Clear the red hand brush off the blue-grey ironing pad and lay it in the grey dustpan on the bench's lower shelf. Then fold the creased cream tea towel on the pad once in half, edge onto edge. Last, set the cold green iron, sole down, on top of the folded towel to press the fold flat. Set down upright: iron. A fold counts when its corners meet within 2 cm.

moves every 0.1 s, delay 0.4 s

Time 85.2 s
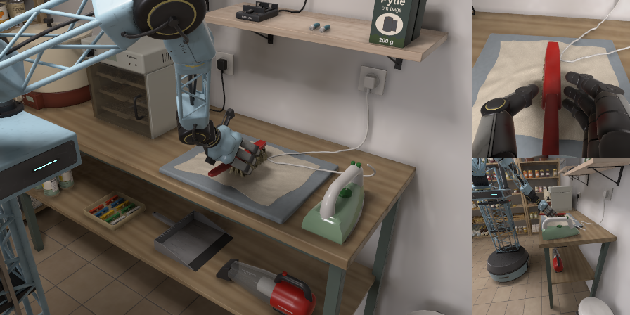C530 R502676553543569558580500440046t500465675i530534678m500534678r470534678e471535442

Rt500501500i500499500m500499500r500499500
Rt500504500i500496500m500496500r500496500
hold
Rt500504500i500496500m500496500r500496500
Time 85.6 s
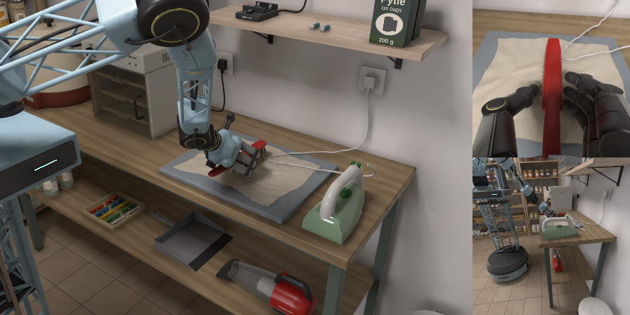C530 R503678553543569559580500440046t500465675i530534678m500534678r470534678e472538443

Rt500504500i500496500m500496500r500496500
Rt500504500i500496500m500496500r500496500
Rt500504500i500496500m500496500r500496500
Rt500504500i500496500m500496500r500496500
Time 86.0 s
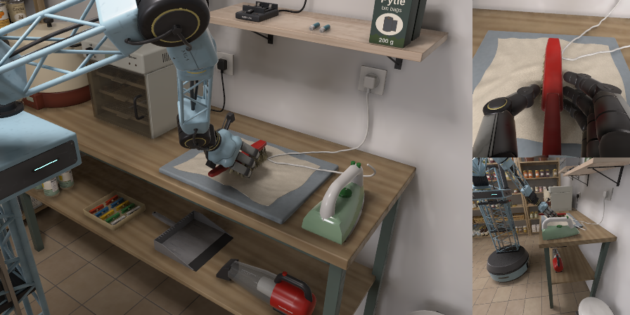C530 R502678553543569559580500440039t500468675i530530678m500530678r470530678e472538443

Rt500504500i500501500m500496500r500496500
Rt500499500i500501500m500496500r500496500
Rm500496500r500496500
Rm500501500r500496500
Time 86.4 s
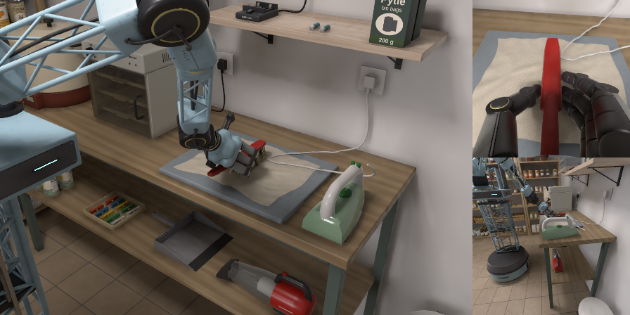C530 R503678553543569559580500440031t500472675i530527678m500526678r470526678e472538443

Rr500499500
Rt500506498i500497499m500498499r500498499
Rt500510498i500495499m500494499r500497499
Rt500510498
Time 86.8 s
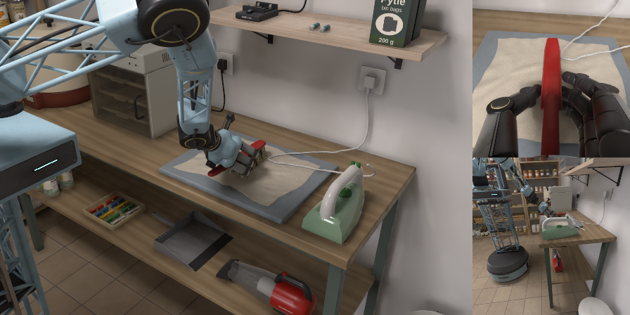C530 R503678553543569559580500440027t500471676i530528678m500522678r470522678e472538443

Rt500510498i500494499m500495499r500495499
Rt500510497i500492498m500494498r500495498
Rt500511496r500495498
Rt500512496i500489497m500491497r500495498
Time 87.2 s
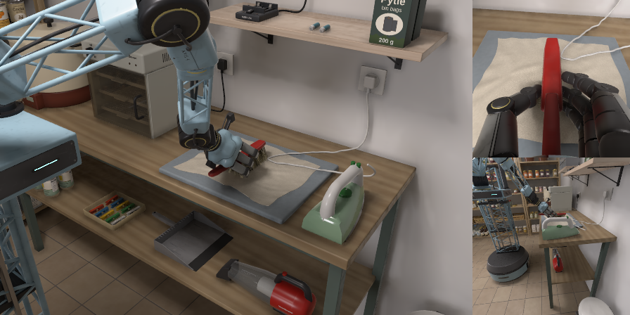C530 R503678553543569558580500440024t500474675i530527678m500521678r470520677e472538443

Rr500496499
hold
R500499499500499500500r500498500
R498492498
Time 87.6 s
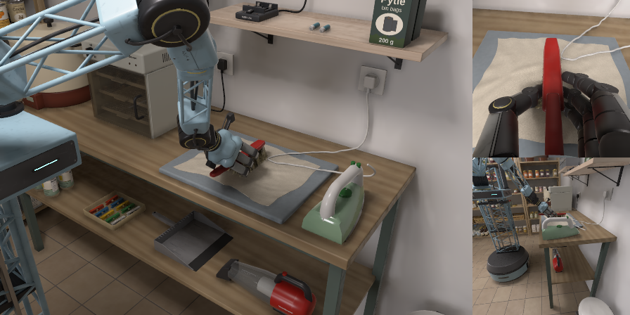C530 R503678553543568559580500440021t500476675i530527678m500521678r470517676e472538443

R496480494
R489472485501498500500t500512496i500488497
R482473472502494499500t500513495m500491497r500498499
R476482461503491499500t500515495i500486496m500490497r500497499e491488449
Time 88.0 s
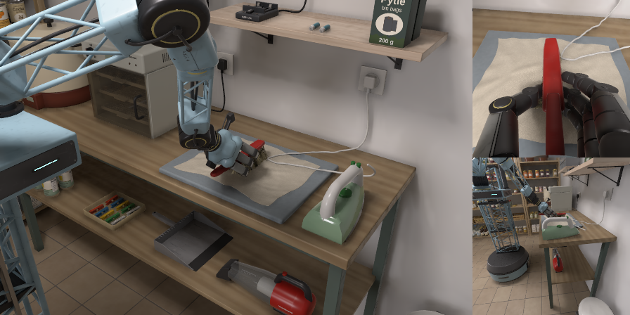C530 R503678553543568559581500441020t500477675i530527678m500520678r470516676e472538442

R474492458504489498500t500517494m500489497r500496499e494502441
R473499458504488499500i500485495e496515433
R474502458504488499500t500516494i500484495m500490497r500495499e495523427
R475502459504488499500
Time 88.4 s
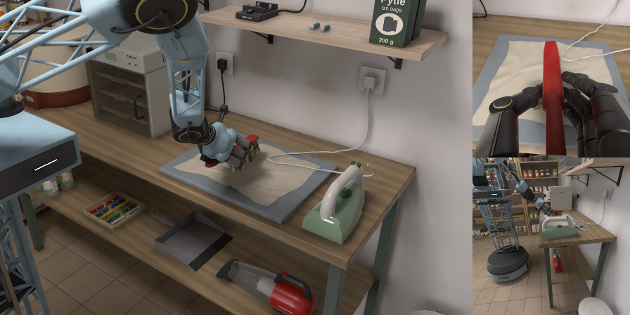C530 R497668545540567562584500445019t500477674i530527678m500520677r470515676e469530434

R475502461504488499500
R475501461504488499500e480527427
R474502460504488499500e477525434
R473505458504489499500e474523438
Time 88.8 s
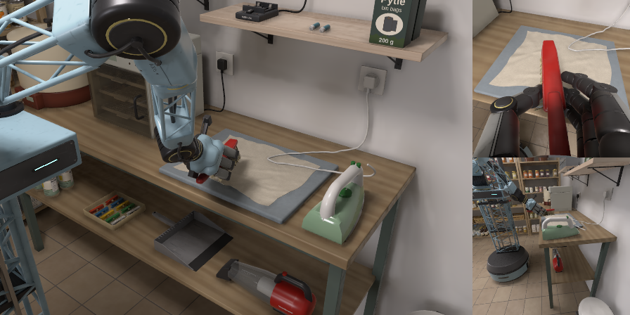C530 R486667528531563571591500459016t500479674i530526678m500518677r470514676e466533409

R472509457503491500500e471525440
R474512458502495500500e469528443
R475514462501497500500e470529449
R478514468e473525458
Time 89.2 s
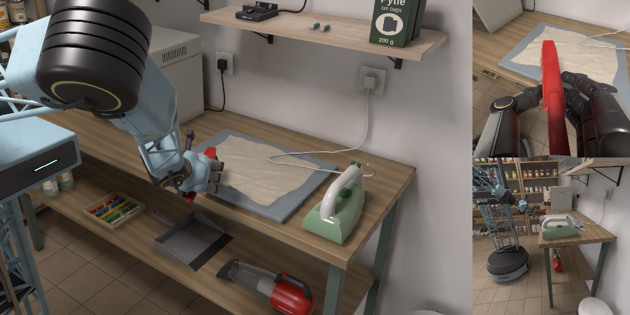C530 R475668512520559578597500475016t500479674i530525678m500518677r470514677e458542382

R482512473e475520466
R486510479e479517474
R490507484e484512482
R494504492e491507489
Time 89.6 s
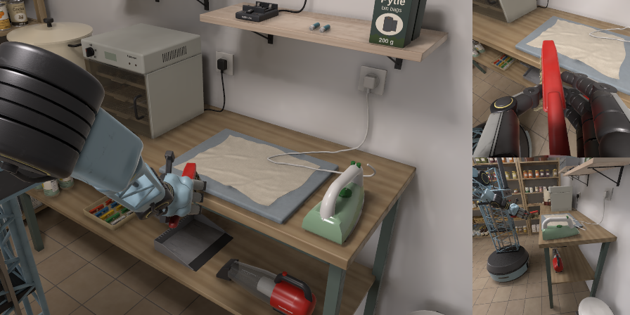C530 R464673496515558580598499482016t500479674i530525678m500518677r470514677e447551360

Re496504495
hold
R500499500
hold
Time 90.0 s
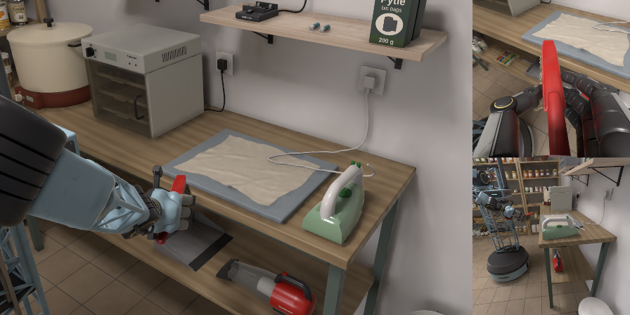C530 R458677488515558580598500482016t500479674i530525678m500518677r470514677e438557349

R500503500e499504499
R500510500e500510500
R500516500e499517499
R500521500e499523499
R499526500e500527499
